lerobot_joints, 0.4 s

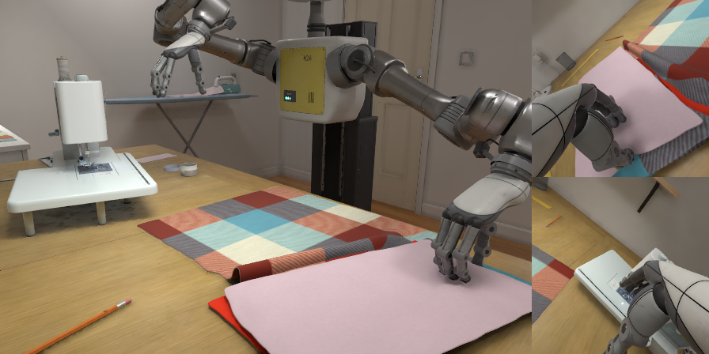R joints 100 31 -66 87 -113 91 -105, 619 78 270, 0 0 -100, 100 0 0, 104, tips 9 -10 133, 25 112 135, 7 113 135, -11 113 131. L joints 15 66 14 63 80 -75 -41, 530 775 28, 0 0 -100, -97 24 0, 43, tips 14 -20 134, 25 -79 135, 7 -81 135, -11 -78 131. Torso joints 605. Camera 1134 1018 324, -62 -74 -26, -77 64 0
{"right_j1.pos": 99.8, "right_j2.pos": 30.9, "right_j3.pos": -65.6, "right_j4.pos": 86.9, "right_j5.pos": -113.4, "right_j6.pos": 91.3, "right_j7.pos": -105.1, "right_grip.pos": 100, "right_thumb_x.pos": 8.8, "right_thumb_y.pos": -9.9, "right_thumb_z.pos": 133.1, "right_index_x.pos": 24.9, "right_index_y.pos": 112.2, "right_index_z.pos": 134.9, "right_middle_x.pos": 6.5, "right_middle_y.pos": 112.7, "right_middle_z.pos": 135.4, "right_ring_x.pos": -11.4, "right_ring_y.pos": 113.1, "right_ring_z.pos": 131.4, "left_j1.pos": 15.0, "left_j2.pos": 66.2, "left_j3.pos": 14.3, "left_j4.pos": 62.7, "left_j5.pos": 79.7, "left_j6.pos": -75.0, "left_j7.pos": -41.3, "left_grip.pos": 42, "left_thumb_x.pos": 13.6, "left_thumb_y.pos": -20.4, "left_thumb_z.pos": 133.8, "left_index_x.pos": 25.0, "left_index_y.pos": -79.5, "left_index_z.pos": 134.9, "left_middle_x.pos": 6.6, "left_middle_y.pos": -80.5, "left_middle_z.pos": 135.3, "left_ring_x.pos": -11.1, "left_ring_y.pos": -78.0, "left_ring_z.pos": 131.3, "t1.pos": 605.0}

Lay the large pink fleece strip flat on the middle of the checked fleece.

{"right_j1.pos": 99.8, "right_j2.pos": 30.9, "right_j3.pos": -65.6, "right_j4.pos": 86.9, "right_j5.pos": -113.4, "right_j6.pos": 91.3, "right_j7.pos": -105.1, "right_grip.pos": 100, "right_thumb_x.pos": 8.8, "right_thumb_y.pos": -9.9, "right_thumb_z.pos": 133.1, "right_index_x.pos": 24.9, "right_index_y.pos": 112.2, "right_index_z.pos": 134.9, "right_middle_x.pos": 6.5, "right_middle_y.pos": 112.7, "right_middle_z.pos": 135.4, "right_ring_x.pos": -11.4, "right_ring_y.pos": 113.0, "right_ring_z.pos": 131.4, "left_j1.pos": 16.1, "left_j2.pos": 66.1, "left_j3.pos": 13.6, "left_j4.pos": 62.1, "left_j5.pos": 79.3, "left_j6.pos": -75.0, "left_j7.pos": -41.2, "left_grip.pos": 31, "left_thumb_x.pos": 14.7, "left_thumb_y.pos": -24.9, "left_thumb_z.pos": 133.8, "left_index_x.pos": 25.0, "left_index_y.pos": -73.7, "left_index_z.pos": 134.9, "left_middle_x.pos": 6.6, "left_middle_y.pos": -73.2, "left_middle_z.pos": 135.4, "left_ring_x.pos": -11.1, "left_ring_y.pos": -70.0, "left_ring_z.pos": 131.3, "t1.pos": 604.9}
